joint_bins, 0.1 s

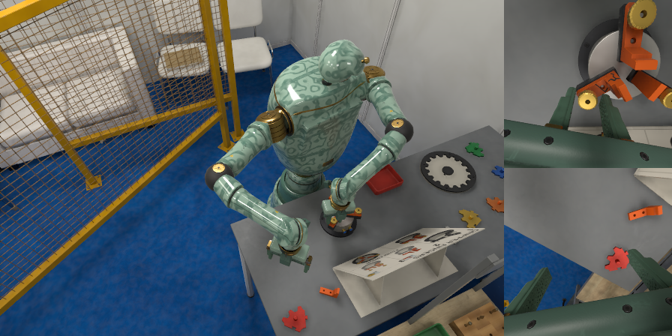R joints 118 68 -109 91 -118 110 -140, 475 -440 1056, -1 0 -100, 81 59 0, 110. L joints 103 -20 -109 68 -101 86 -143, 396 -169 952, -1 -1 -100, 38 92 -1, 35. Torso joints 338. Base. Camera 806 -713 2093, -55 28 -79, 51 86 -5

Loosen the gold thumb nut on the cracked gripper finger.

128 128 128 128 128 128 128 255 128 128 128 128 128 128 128 48 128 128 128 128
